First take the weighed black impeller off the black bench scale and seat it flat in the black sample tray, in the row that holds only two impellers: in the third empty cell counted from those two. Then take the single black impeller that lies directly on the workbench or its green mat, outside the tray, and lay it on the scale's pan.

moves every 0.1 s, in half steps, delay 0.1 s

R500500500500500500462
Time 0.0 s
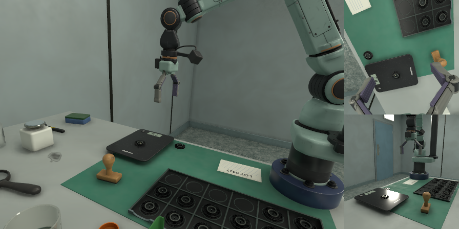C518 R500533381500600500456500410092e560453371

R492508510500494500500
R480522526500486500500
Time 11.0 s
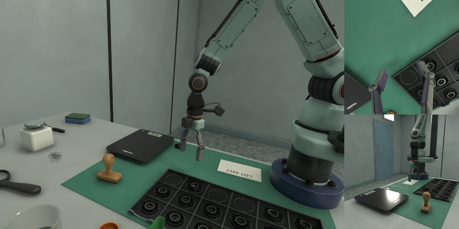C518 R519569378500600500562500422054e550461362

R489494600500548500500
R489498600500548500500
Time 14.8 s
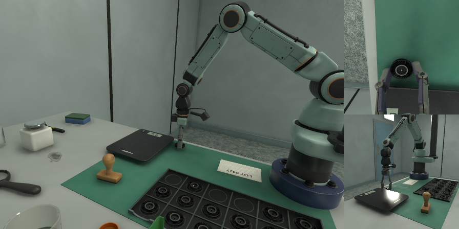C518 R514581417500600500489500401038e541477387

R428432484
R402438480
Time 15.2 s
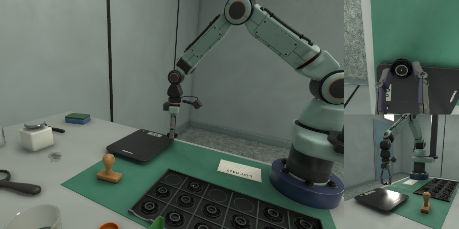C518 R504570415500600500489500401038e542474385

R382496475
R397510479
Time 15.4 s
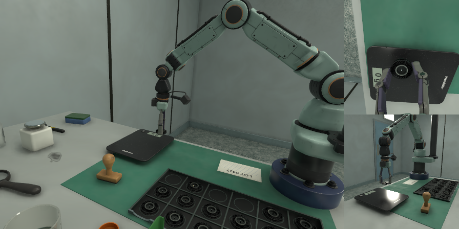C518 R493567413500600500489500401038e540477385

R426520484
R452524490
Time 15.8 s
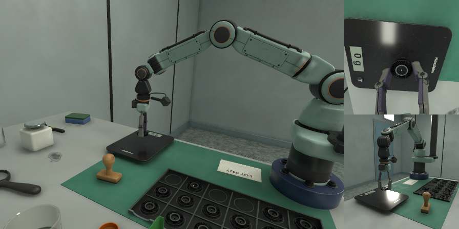C518 R479570409500600500489500401038e534489386

hold
hold
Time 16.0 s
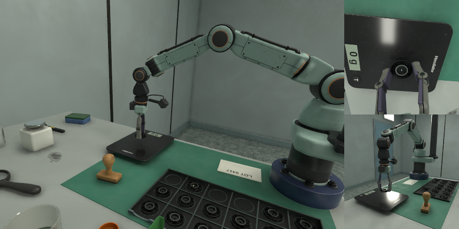C518 R478571409500600500489500401038e534491387

R500500500
hold
R500508500
R500520500
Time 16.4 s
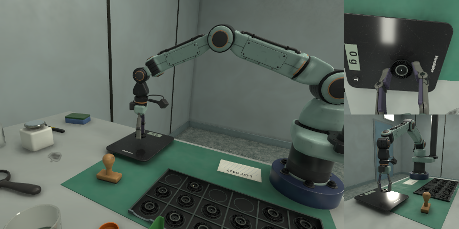C518 R478571409500600500489500401038e534491387

R500532500
R500536500
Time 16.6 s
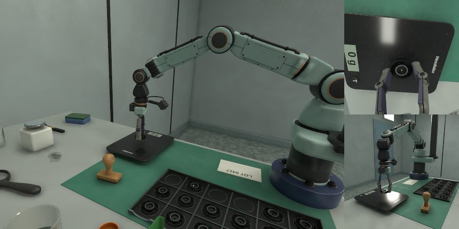C518 R478573409500600500489500401038e533491387

R500532500
R500522500
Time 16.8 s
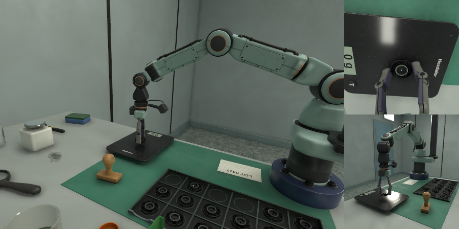C518 R478576409500600500489500401038e533493387

R500514500
R500508500
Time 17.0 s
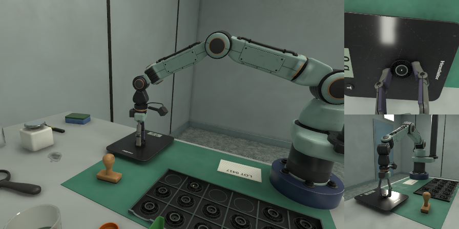C518 R478578409500600500489500401038e532495387

R500504500500500500515
hold
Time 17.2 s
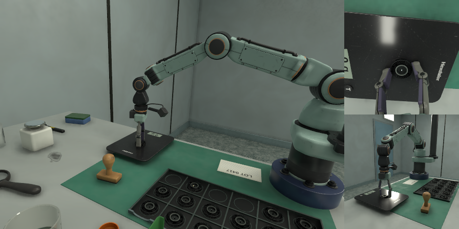C518 R478578409500600500489500401038e532495387

hold
hold
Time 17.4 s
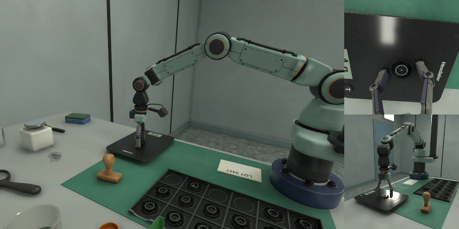C518 R478578409500600500489500401054e532495387

hold
hold
R502482499
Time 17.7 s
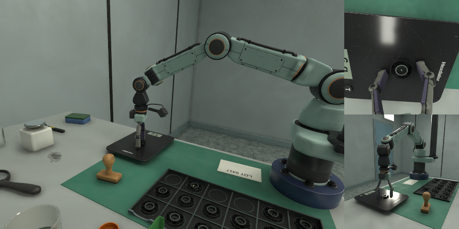C518 R478578409500600500489500401054e532495387

R504460499500500500538
R507430496
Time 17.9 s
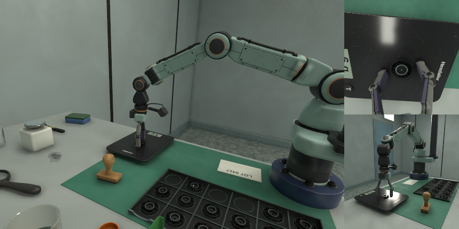C518 R478577409500600500489500401054e532495387

R515410494
R522396490
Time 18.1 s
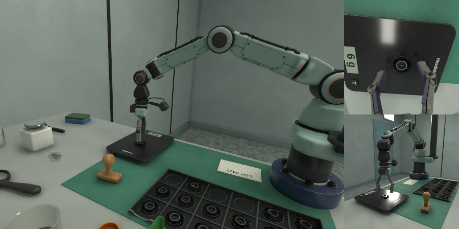C518 R478571409500600500489500401063e533491386

R530394488
R530410488
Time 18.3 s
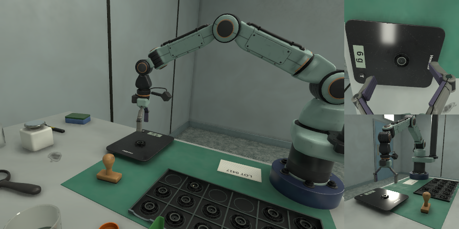C518 R480562408500600500489500401091e536485385

R529432491
R519460493
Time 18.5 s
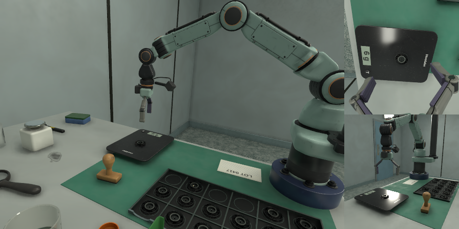C518 R483554407500600500489500401092e539478384

hold
hold
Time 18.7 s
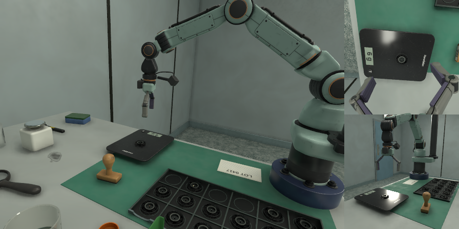C518 R485551407500600500489500401092e541474383

hold
hold
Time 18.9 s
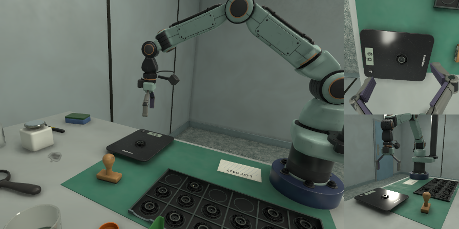C518 R485551407500600500489500401092e542473382

hold
hold
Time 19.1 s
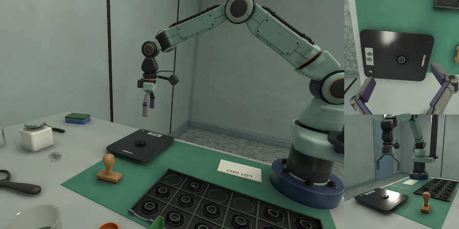C518 R485551407500600500489500401092e542473383

hold
hold
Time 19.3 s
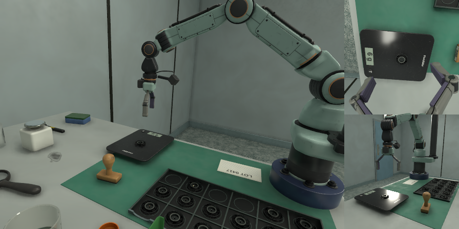C518 R485551407500600500489500401092e542473383

hold
hold
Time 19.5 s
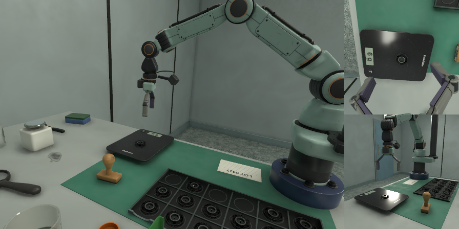C518 R485551407500600500489500401092e542474383

done
